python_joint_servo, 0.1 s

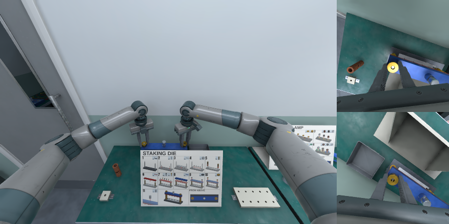R joints 79 25 -85 89 -101 89 -142, 652 -106 982, 1 0 -100, -44 90 -1, 33. L joints 68 27 -68 89 69 -102 -98, 658 150 979, 0 2 -100, 44 -90 -2, 33. Torso joints 809. Base. Camera 147 0 1554, 84 -1 -55, -1 -100 0
right.servo_j([1.381, 0.442, -1.491, 1.558, -1.758, 1.560, -2.483])
right.gripper.move(0.033)
left.servo_j([1.191, 0.465, -1.184, 1.545, 1.210, -1.773, -1.707])
left.gripper.move(0.033)
torso.move(0.809)
base.move(0.000, 0.000, 0.000)

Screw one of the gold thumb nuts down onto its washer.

right.servo_j([1.378, 0.442, -1.495, 1.557, -1.757, 1.564, -2.482])
right.gripper.move(0.029)
left.servo_j([1.217, 0.479, -1.229, 1.557, 1.236, -1.742, -2.117])
left.gripper.move(0.030)
